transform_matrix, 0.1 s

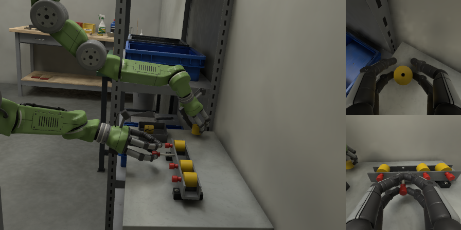R 458 -4 70, 97 2 -26, 2 -100 0, 0, tips 18 -3 145, 18 6 146, -18 12 146, -18 -14 146. L 655 302 43, 49 29 -82, 52 -86 0, 29, tips 18 23 147, 18 -22 146, -18 -26 148, -18 26 147. Base. Camera 385 -844 472, 13 94 -32, 99 -10 11
right matrix: 0.261 0.021 0.965 0.458 0.006 -1.000 0.020 -0.004 0.965 0.001 -0.261 0.070; gripper: 0.000; thumb: 0.018 -0.003 0.145; index: 0.018 0.006 0.146; middle: -0.018 0.012 0.146; ring: -0.018 -0.014 0.146
left matrix: 0.700 0.516 0.494 0.655 0.423 -0.857 0.295 0.302 0.575 0.003 -0.818 0.043; gripper: 0.029; thumb: 0.018 0.023 0.147; index: 0.018 -0.022 0.146; middle: -0.018 -0.026 0.148; ring: -0.018 0.026 0.147
base: 0.000 0.000 0.000

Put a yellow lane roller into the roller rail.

right matrix: 0.261 0.021 0.965 0.458 0.005 -1.000 0.021 -0.004 0.965 -0.001 -0.261 0.070; thumb: 0.018 0.027 0.123; index: 0.018 -0.036 0.111; middle: -0.018 -0.032 0.113; ring: -0.018 0.031 0.114
left matrix: 0.723 0.493 0.483 0.653 0.409 -0.870 0.276 0.286 0.556 -0.002 -0.831 0.072; thumb: 0.018 0.023 0.146; index: 0.018 -0.023 0.147; middle: -0.018 -0.021 0.147; ring: -0.018 0.021 0.147
